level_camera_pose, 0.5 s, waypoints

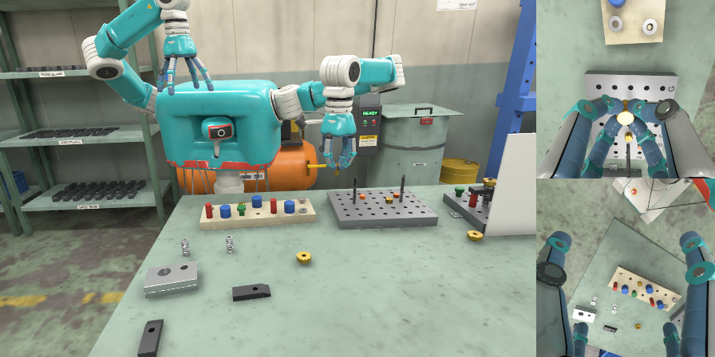R -224 73 875, 0 100 0, 98 0 -22, 126, tips 0 -73 123, 72 0 123, 0 72 123, -72 0 123. L 156 255 735, 0 100 0, -73 0 68, 12, tips 0 12 123, 12 0 123, 0 -14 123, -14 0 123. Base. Camera 395, -1 36 93, 100 4 0
R444518469500600500598500478126t500500500i500500500m500500500r500500500 L539564434500600500427500568012t500500500i500500500m500500500r500500500 B500500500

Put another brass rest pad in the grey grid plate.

L558567436500600500428500570000t500489494i486499492m498517491r518499490
